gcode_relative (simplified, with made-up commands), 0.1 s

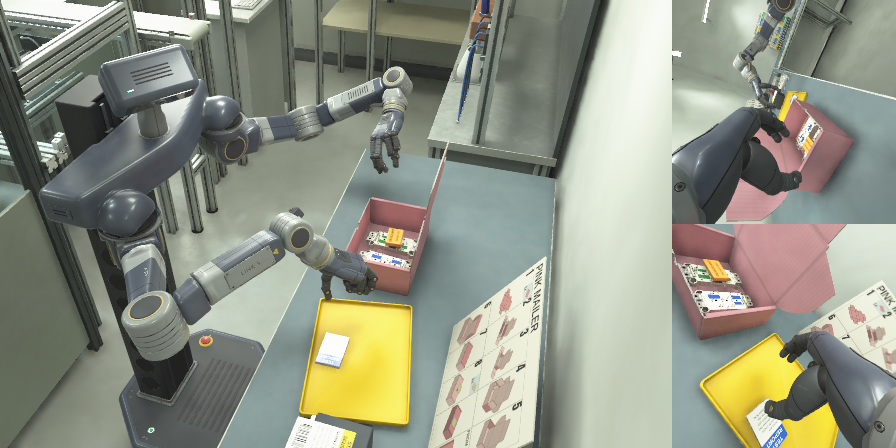R 516 -102 971, 2 0 -100, 84 54 2, 67, tips 15 6 124, 24 88 125, 7 88 126, -10 40 66, -21 39 60. L 498 335 1012, 37 -40 -84, 31 91 -29, 52, tips 15 -13 124, 24 -80 125, 6 -80 125, -10 -40 66, -22 -39 60. Base. Camera 782 -1012 1954, -23 73 -64, 95 31 0

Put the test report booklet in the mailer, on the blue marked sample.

T1 G91 G1 X-1.4 Y-9.3 Z-0.9 A0.1 B0.0 C-4.0 S67.2
T2 G91 G1 X0.0 Y0.0 Z0.0 A0.0 B0.0 C0.0 S52.3
